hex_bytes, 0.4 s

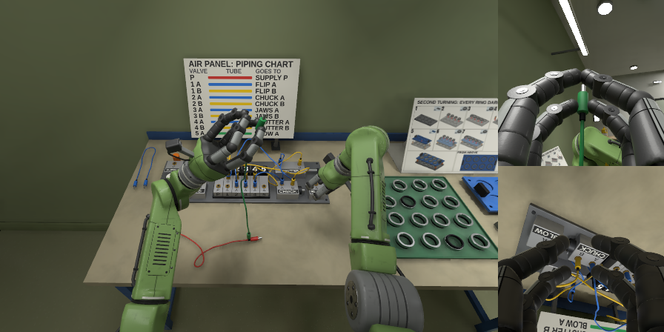R 219 588 472, -16 95 27, -87 0 -50, 21, tips 18 -19 147, 18 18 147, -18 18 147, -18 -19 147. L 1 263 364, 71 -69 13, 24 7 -97, 0, tips 18 6 146, 18 -7 146, -18 -9 147, -18 15 147. Base. Head 0 46. Camera 749, 0 72 70, 100 0 0

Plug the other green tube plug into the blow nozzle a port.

82581281C7F08027D7D588008008008008008008008008008008008007D479382B800800800FEC800800800800800800800800800800800800800800800800800
